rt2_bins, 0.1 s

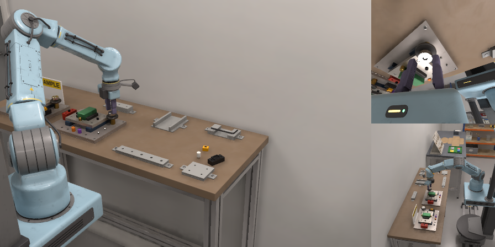R 549 136 77, 0 0 -100, -40 -92 0, 34. Base. Camera -611 -850 743, 78 45 -43, 50 -87 0

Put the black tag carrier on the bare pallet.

0 128 128 133 128 128 128 134 128 128 128
